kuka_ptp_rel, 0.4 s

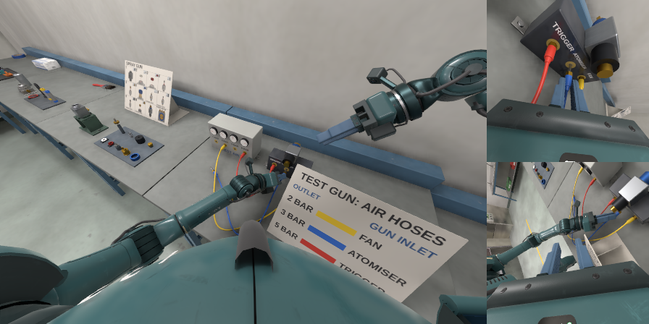R joints 97 71 -87 115 -54 61 9, 416 -174 334, 11 72 -69, 53 -63 -57, 29. L joints 29 7 -56 78 -145 24 44, 517 -130 55, 54 -74 -40, -32 -62 72, 12. Torso joints 506. Base. Head 3 47. Camera 108 4 574, 68 3 -73, 5 -100 0

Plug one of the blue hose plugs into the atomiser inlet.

R: PTP_REL {A1 -0.12, A2 -0.12, A3 -0.05, A4 -0.34, A5 0.10, A6 0.05, A7 -0.27}
L: PTP_REL {A1 3.10, A2 -1.74, A3 -1.25, A4 -4.86, A5 3.25, A6 -1.38, A7 -1.56}
L: GRIP(0.0)
SET_base({forward -0.4, left 0.2, turn_left 0.02})
